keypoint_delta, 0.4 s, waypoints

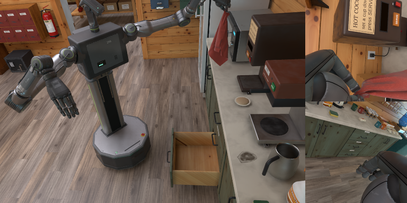R -490 700 874, 0 100 0, 63 0 -78, 114, tips 18 -13 147, 25 124 148, 5 125 149, -15 125 145, -33 123 122. L 470 554 1661, 42 75 51, -78 1 63, 0, tips 15 -45 149, 20 -61 149, 7 -53 75, -12 -51 66, -26 -50 61. Camera 1947, -6 63 78, 100 10 0

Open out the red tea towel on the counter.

R500500500 L559496623440508514447508527t503484495i503515495m500501500r500500500l501501501
